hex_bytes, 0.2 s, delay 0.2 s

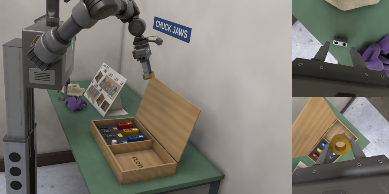R 55 372 1279, 34 94 -6, -17 0 -98, 53. L -529 819 2071, 0 100 0, 92 0 -40, 58. Base. Camera 880, 4 35 93, 99 -12 0

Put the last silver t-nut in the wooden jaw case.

8008008008008008009CB7FF80088E800800800781800800800
